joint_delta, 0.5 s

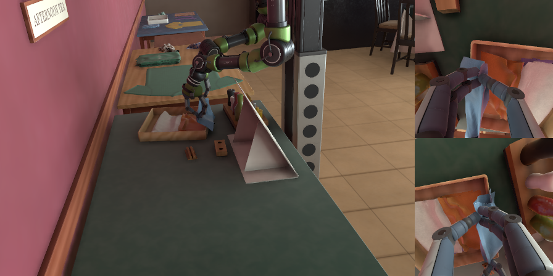R joints -19 -27 109 -23 -56 -138, 316 -171 120, -10 2 -99, -96 26 10, 0, tips 0 -14 144, 12 -2 144, -12 -3 145. L joints -40 -10 93 -20 -55 -143, 363 12 100, -11 1 -99, 98 -18 -11, 0, tips 0 0 143, 12 -16 144, -12 -11 146. Torso joints 840. Base. Camera 450 1635 743, -7 -90 -42, -99 11 -7

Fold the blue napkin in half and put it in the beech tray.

R504503497500501497500t500514494i500491495m500489494 L502504495499504498500t500486492i500504499m500517493
